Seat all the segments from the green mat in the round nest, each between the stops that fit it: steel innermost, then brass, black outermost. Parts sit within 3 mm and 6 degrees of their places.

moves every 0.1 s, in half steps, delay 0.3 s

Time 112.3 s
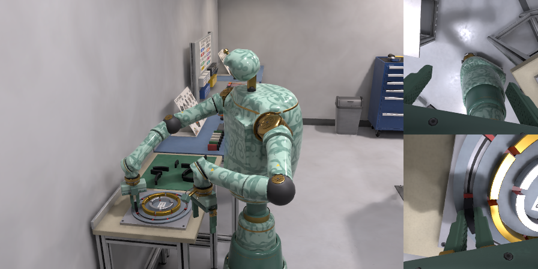C521 R417735630501600500596499528012e459652681 L495703546499600500450499586110e554645503

R500496500498500500500
hold
R500498502
hold
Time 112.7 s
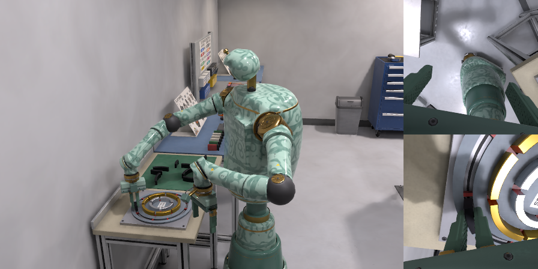C521 R417735630505599487596499528012e458652688 L495703546499600500450499586110e554645503

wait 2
R502498500
R502500500
R502500500
hold
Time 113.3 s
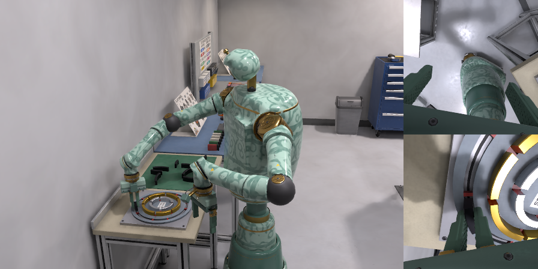C521 R417735630505599487596499528012e458652688 L495703546499600500450499586110e554645503

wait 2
R500502500
R500506500
R502508500
R500510500
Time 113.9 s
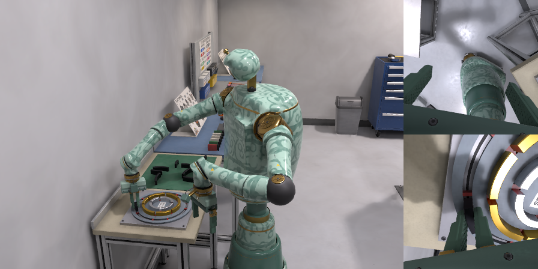C521 R417735630505599487596499528012e458652688 L495703546499600500450499586110e554645503

R500512500
R500512500
hold
hold
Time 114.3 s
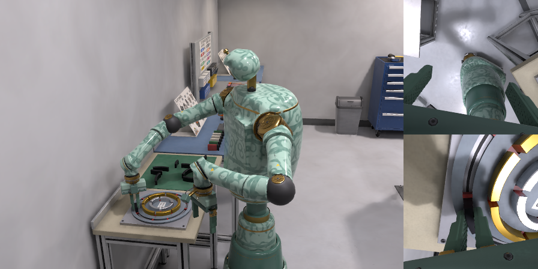C521 R417737630505599487596499528012e459653687 L495703546499600500450499586110e554645503

hold
R502502502500500500513
hold
hold
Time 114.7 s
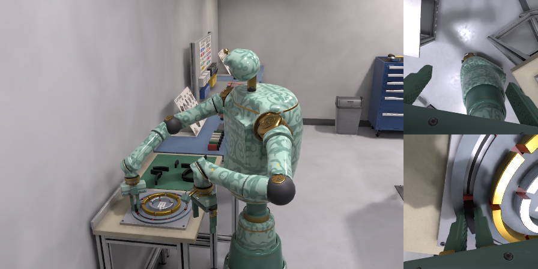C521 R417738630505599487596499528012e459654686 L495703546499600500450499586110e554645503

hold
R500490500
R500470500
R501460510500496500500
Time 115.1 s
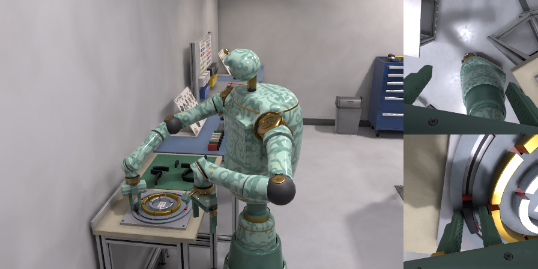C521 R417738630505599487596499528025e459654686 L495703546499600500450499586110e554645503

R505464526502488500500
R508474551502480500500
R514486577502474502500
R516494599504468501500
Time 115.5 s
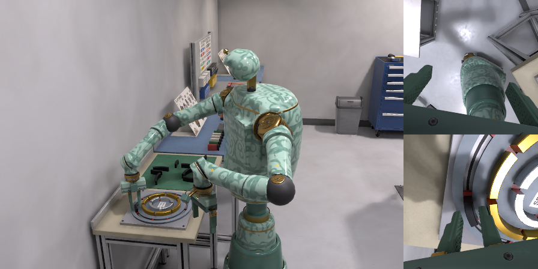C521 R417733630505599487596499529025e458651689 L495703546499600500450499586110e554645503

R520498612504468501500
R520500616504468501500
R521500618504468500500e524484594
R519500619504466500500
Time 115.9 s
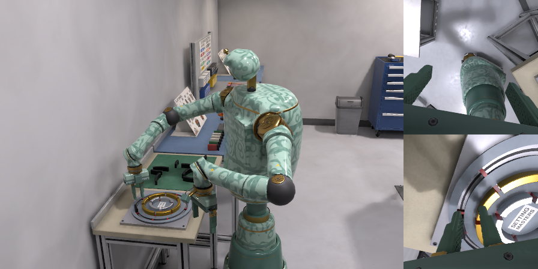C521 R419730645506599490589500545025e457648704 L495703546499600500450499586110e554645503

R519500619502468502500
R521502618502468502500
R521500618504468501500
R519500619504468501500
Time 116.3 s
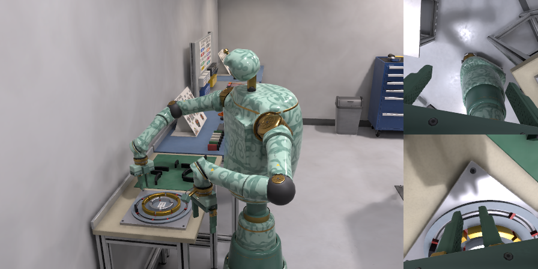C521 R423730669506600494576500565025e462645724 L495703546499600500450499586110e554645503

R518500617502468502500
R518500617502468504500
R520500616502468504500
R520500616502468504500
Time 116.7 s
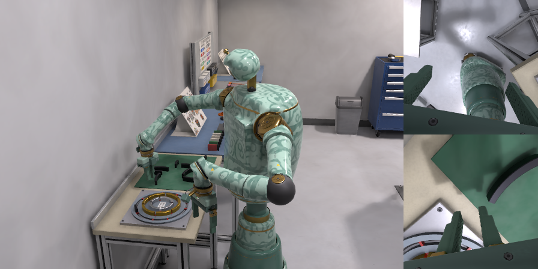C521 R427730694505600497559500581025e471643741 L495703546499600500450499586110e554645503

R518498617502468504500
R517500609502468502500
R514502595502468502500
R511502573500472504500
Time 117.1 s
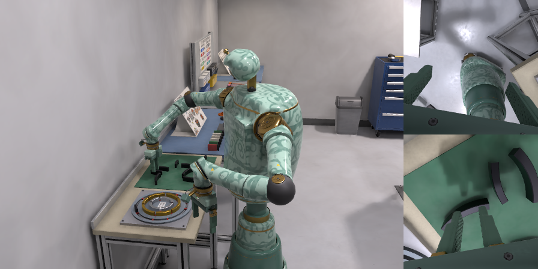C521 R431730722503600499536500593025e486640757 L495703546499600500450499586110e554645503

R508500549500480504500
R505500528500488502500
R501500510502494500500
R500500502
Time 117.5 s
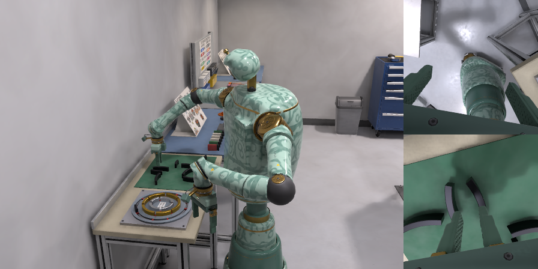C521 R434730739501600500517500599025e492638761 L495703546499600500450499586110e554645503

hold
hold
R502520500500498500500
R502540498
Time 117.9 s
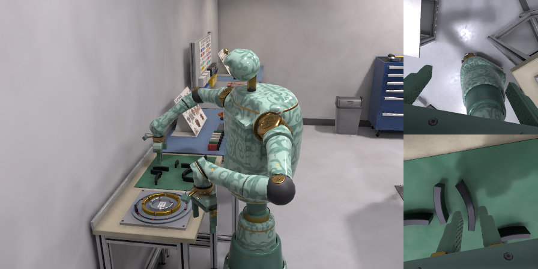C521 R434730742500600500511500599025e493638762 L495703546499600500450499586110e554645503

R502546498500498500500
R500538498e489510489
R500524500e489504491
R500512500500500502475
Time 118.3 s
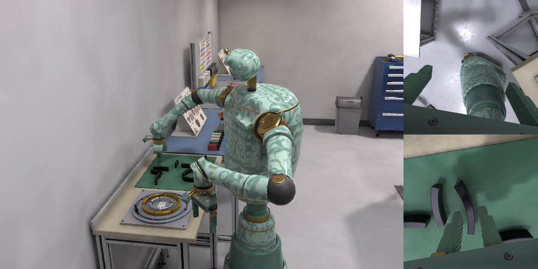C521 R435735742500600500510500599025e492639761 L495703546499600500450499586110e554645503

hold
hold
hold
R500496500
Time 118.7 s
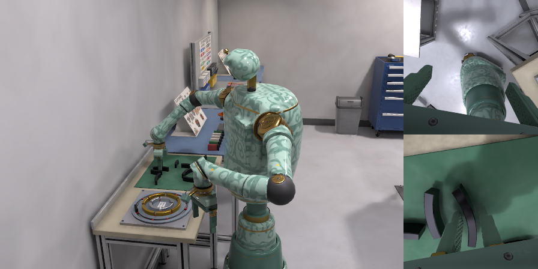C521 R435740742500600500510500600020e489641759 L495703546499600500450499586110e554645503

R502472500
R500448498500498500500
R500440486500486500500
R500450466500470498500
R497466440500456498500
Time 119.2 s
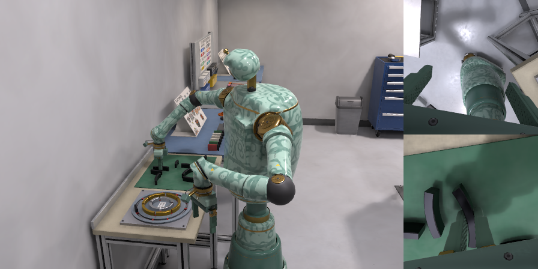C521 R435739742500600500510500600012e490640760 L495703546499600500450499586110e554645503

R494480416500446500500
R494490400500442500500
R495496394500442500500
R495498392498442500500
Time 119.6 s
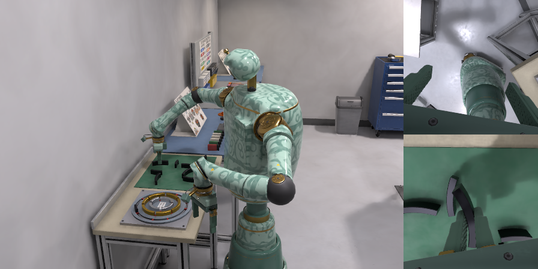C521 R434729735500600500490500600012e491637761 L495703546499600500450499586110e554645503

R495498392498442500500e450514456
R494498390500442500500
R494498390500442500500
R494498390500442500500
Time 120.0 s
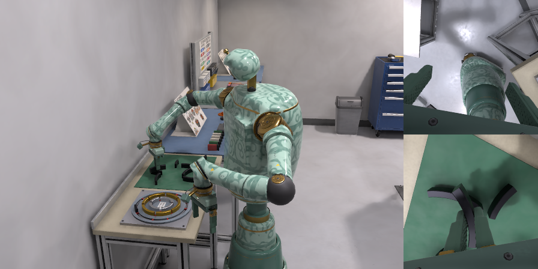C521 R433728714500600500450500587012e484640755 L495703546499600500450500586110e554645503

R495496392500442500500
R495496392500440500500
R495498392498440500500
R495498392498442500500
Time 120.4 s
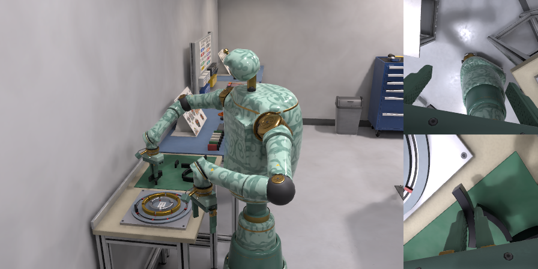C521 R432728688500600500416500554012e470645739 L495703546499600500450500586110e553645503

R495498392500442502500
R495496392500442502500e467508409
R495498392500442500500
R495498392500442500500
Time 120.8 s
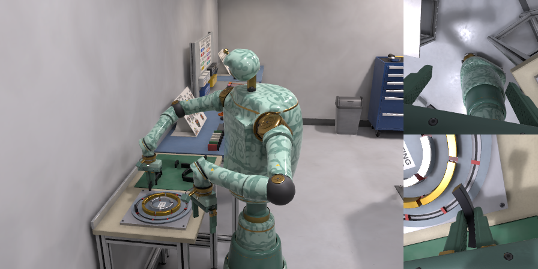C521 R431728668501600500402501518012e464648727 L495703546499600500450500586110e553645503

R495496392498442502500
R495496392498442502500
R495498394498442502500
R496498406500442502500
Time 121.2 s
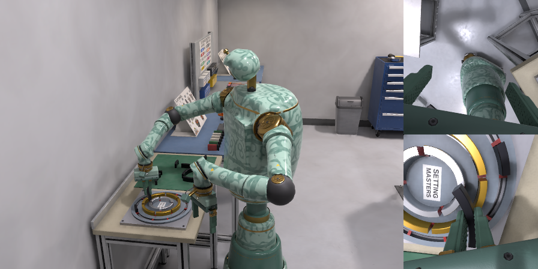C521 R429728645501600500403501475012e458650707 L495703546499600500450500586110e553645503

R496500420500444502500
R497506444500456500500
R498518466500470500500
R498530486498484502500
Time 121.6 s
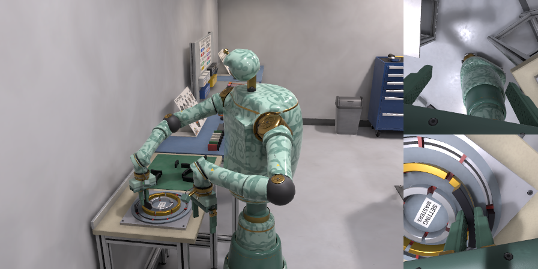C521 R428728621500600500426500433012e460653681 L495703546499600500450500586110e553645503

R500536498
R500524504
R500508502
hold
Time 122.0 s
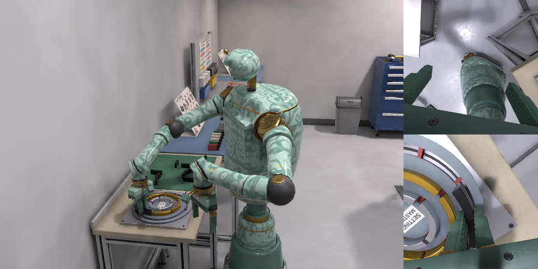C521 R428732614500600500440500420012e462656675 L495703546499600500450499586110e553645503

hold
hold
hold
hold
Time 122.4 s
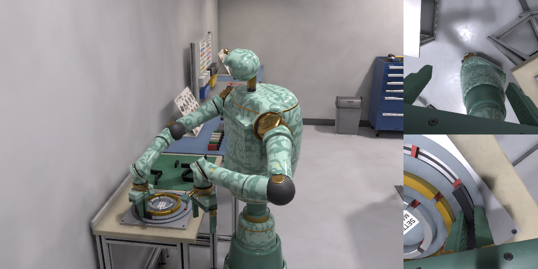C521 R428735614500600500440500420012e463658674 L495703546499600500450499586110e554645503

R498496502
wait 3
R502500500502500498500
R502504500
R502508498500500498500
R500510500
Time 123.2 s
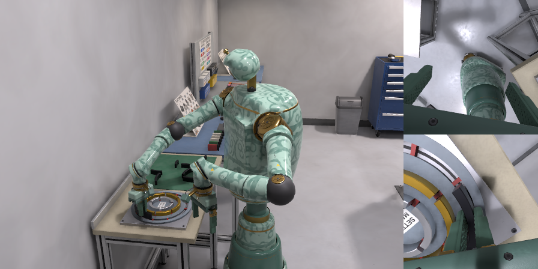C521 R428735615500600500440500420012e463658674 L495703546499600500450499586110e554645503

R500510500
R500510502
hold
hold
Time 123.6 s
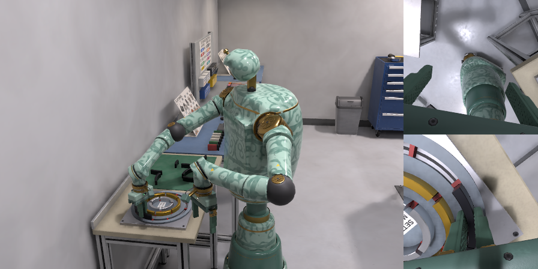C521 R428737614501600500440501420012e464658672 L495703546499600500450499586110e554645503

hold
R500502500500500500513
hold
hold
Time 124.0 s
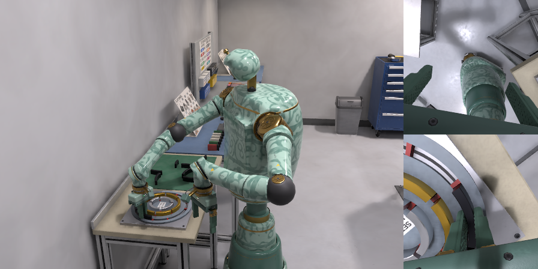C521 R428738615501600500440501420012e464659672 L495703546499600500450499586110e554645503

hold
R502488500
R502468500
R503458510500504500500
R509464525500514500500e477476545
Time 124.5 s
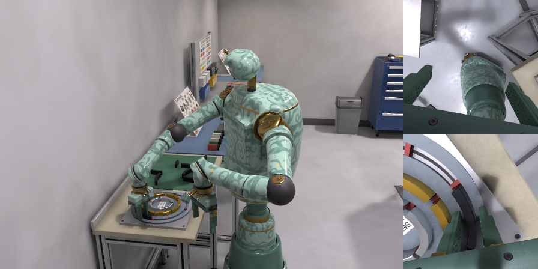C521 R428738615501600500440501420025e465659672 L495703546499600500450499586110e554645503

R520476546500524500500
R527486571500532500500
R535494590500536498500
R541498602500538498500
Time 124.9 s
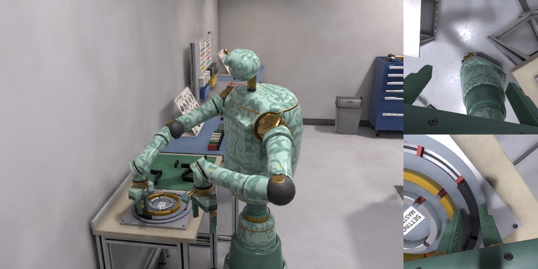C521 R428732617501600500436500423025e461656678 L495703546499600500450499586110e554645503

R544500607502538498500
R544500607502538498500
R544502607500538498500
R544502609500538498500
